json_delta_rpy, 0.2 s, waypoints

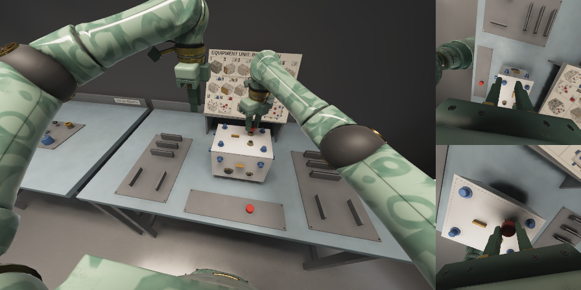R 589 -37 224, 0 0 -100, 65 -76 0, 29. L 506 150 346, 0 1 -100, 100 1 0, 28. Base. Camera 128 15 574, 69 12 -71, 18 -98 0

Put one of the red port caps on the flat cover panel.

{"right": {"position": {"x": -0.4, "y": -0.1, "z": -2.6}, "rotation": {"roll": 0.0, "pitch": 0.0, "yaw": -0.1}, "grip": 0.00}, "left": {"position": {"x": 0.0, "y": -0.1, "z": 0.0}, "rotation": {"roll": 0.0, "pitch": -0.1, "yaw": 0.0}}}
